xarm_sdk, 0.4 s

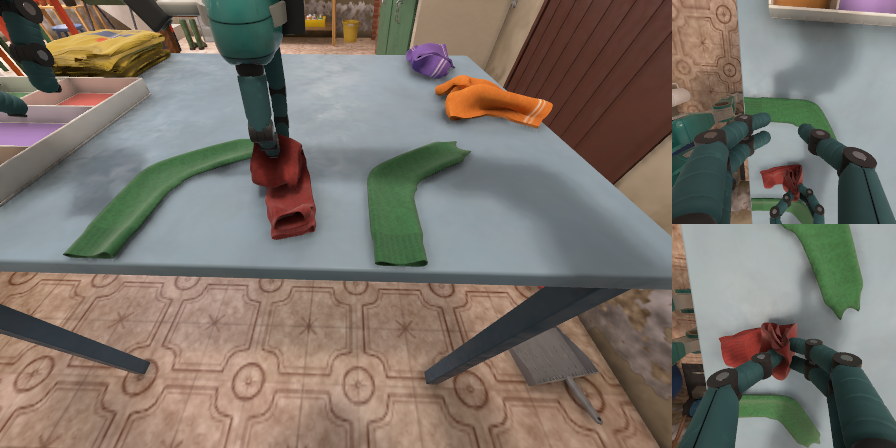R 442 74 68, 7 3 -100, 99 11 8, 3, tips 0 -9 144, 12 12 146, -12 11 146. L 410 272 138, 1 0 -100, 100 -3 1, 30, tips 0 24 146, 12 -23 147, -12 -22 147. Base. Head 0 49. Camera 186 0 213, 66 0 -75, 0 -100 0
right.set_servo_cartesian([442.1, 73.6, 67.6, 175.7, -1.2, 96.3])
right.set_gripper_position(23)
right.move_thumb(0.0, -9.1, 143.8)
right.move_index(11.5, 11.5, 145.6)
right.move_middle(-11.5, 11.3, 146.0)
left.set_servo_cartesian([409.7, 272.4, 138.1, 179.6, -0.1, 88.3])
left.set_gripper_position(201)
left.move_thumb(0.0, 24.4, 145.7)
left.move_index(11.5, -22.7, 146.8)
left.move_middle(-11.5, -22.4, 146.9)
base.move(0.0, 0.0, 0.0)
head.move(-0.1, 48.8)

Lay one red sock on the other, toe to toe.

right.set_servo_cartesian([420.2, 71.1, 67.6, 171.9, -1.2, 99.6])
right.set_gripper_position(0)
right.move_thumb(0.0, -5.9, 142.8)
right.move_index(11.5, 7.9, 144.4)
right.move_middle(-11.5, 7.7, 144.2)
left.set_servo_cartesian([409.6, 272.3, 138.1, 179.6, -0.1, 88.3])
left.set_gripper_position(204)
left.move_thumb(0.0, 24.1, 145.3)
left.move_index(11.5, -23.1, 147.0)
left.move_middle(-11.5, -22.6, 146.8)
base.move(0.0, 0.1, 0.0)
